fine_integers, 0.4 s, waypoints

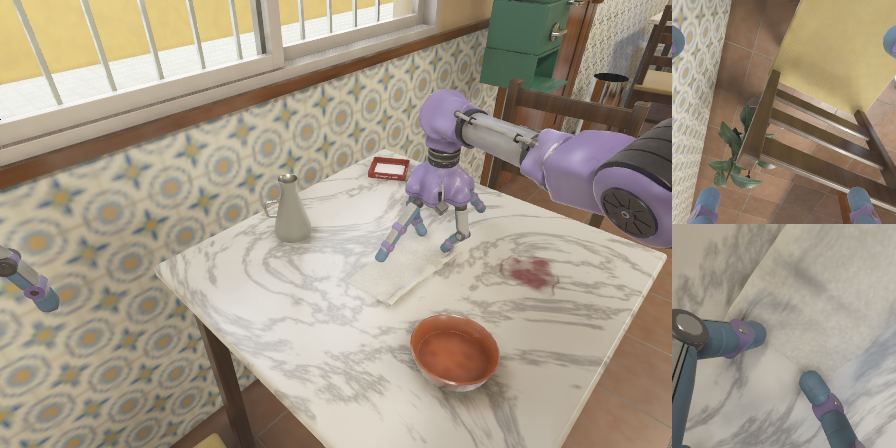R 608 -665 768, -1 0 -100, 97 -24 -1, 48, tips 0 -34 178, 146 0 158, 0 34 178, -146 0 157. L 798 75 998, 6 5 -100, -47 -88 -7, 195, tips 0 110 179, 110 0 179, 0 -110 179, -110 0 179. Camera 269 5 1326, 56 -60 -58, -74 -67 -3
60794,-66464,76831,-24719,-19264,87,4825,0,-3400,17838,14578,-2,15752,-7,3386,17826,-14598,0,15727,79829,7476,99763,-29870,7430,-634,19540,0,10978,17881,10986,-4,17877,4,-10985,17878,-10986,-4,17877

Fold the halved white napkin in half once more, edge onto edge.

60181,-66424,76845,-24360,-19710,90,6929,0,-4280,17851,14590,-2,15740,-8,4501,17826,-14606,0,15718,79840,7458,99753,-29867,7430,-631,19540,0,10978,17881,10987,-4,17877,4,-10987,17877,-10987,-4,17877
